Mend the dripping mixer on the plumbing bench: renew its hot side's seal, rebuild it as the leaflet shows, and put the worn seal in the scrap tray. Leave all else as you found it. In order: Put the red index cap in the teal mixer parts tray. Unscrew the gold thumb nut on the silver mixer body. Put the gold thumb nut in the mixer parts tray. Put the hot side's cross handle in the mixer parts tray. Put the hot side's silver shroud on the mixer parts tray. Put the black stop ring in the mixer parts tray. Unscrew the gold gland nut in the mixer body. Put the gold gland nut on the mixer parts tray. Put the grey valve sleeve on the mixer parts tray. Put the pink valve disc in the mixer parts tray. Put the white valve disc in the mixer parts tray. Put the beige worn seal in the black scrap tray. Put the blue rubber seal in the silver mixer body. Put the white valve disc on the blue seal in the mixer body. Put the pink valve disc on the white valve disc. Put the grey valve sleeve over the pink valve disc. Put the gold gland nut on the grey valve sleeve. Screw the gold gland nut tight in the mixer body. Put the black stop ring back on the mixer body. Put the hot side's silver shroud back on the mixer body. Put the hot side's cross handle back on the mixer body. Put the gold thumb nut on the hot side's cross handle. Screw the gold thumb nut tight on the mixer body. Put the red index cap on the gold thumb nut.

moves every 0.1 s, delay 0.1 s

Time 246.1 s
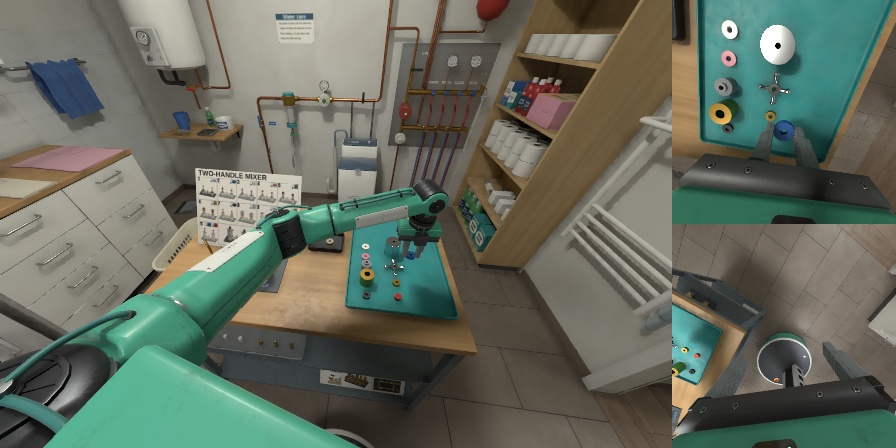C541 R629590279500600500558500418110e657559193 L554636369500600501600500493029e466593346

L445489501
L445491502
L445491503
L445490503e451496500
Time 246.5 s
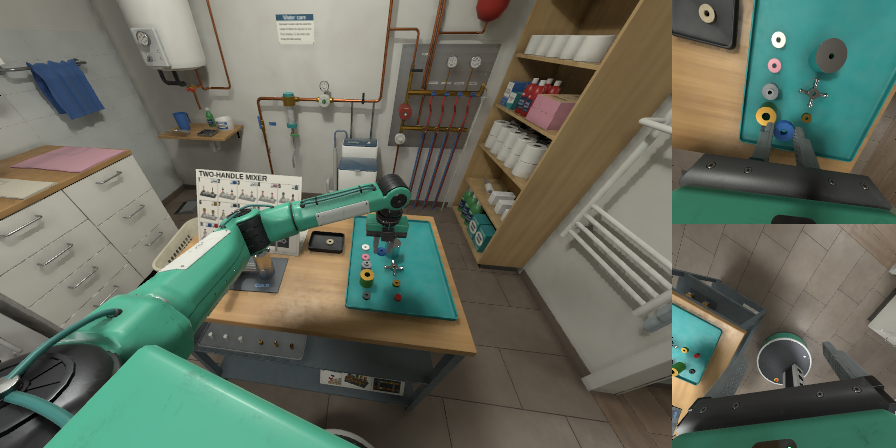C541 R629590279500600500558500418110e657559193 L531633370500600501600500493029e444594349

L445490503
L444490503
L444491503
L444491502
